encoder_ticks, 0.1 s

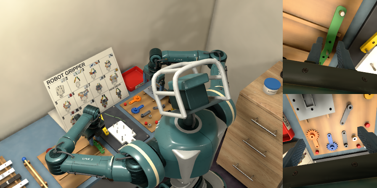R joints 93 54 -92 102 -88 90 -43, 465 -259 136, 0 0 -100, -100 -1 0, 110. L joints 78 40 -91 104 -101 84 -107, 442 154 39, 0 0 -100, 15 -99 0, 30. Torso joints 380. Base. Camera -429 694 1386, 51 -49 -71, -67 -74 3
3103,2662,1002,3204,1044,3068,1559,110,2938,2505,1010,3229,898,2999,830,30,380,0,0,2048

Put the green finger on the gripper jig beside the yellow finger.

3103,2662,1002,3204,1044,3068,1558,110,2926,2502,1003,3219,886,2986,825,30,380,0,0,2048
